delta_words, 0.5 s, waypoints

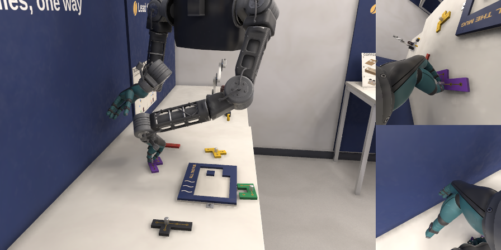R -267 352 1100, -40 67 -63, -69 24 69, 96, tips 15 -12 123, 21 106 124, 4 106 125, -13 107 122. L -151 560 1138, -35 91 23, -62 -3 -78, 2, tips 15 -35 125, 16 -60 125, 6 -43 74, -10 -40 66. Base. Camera 589, 0 34 94, 100 1 0

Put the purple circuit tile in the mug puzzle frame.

R right 0 L up 29 tipright 1 close 1t500492498i501508498m500500495r500500495 B500500500
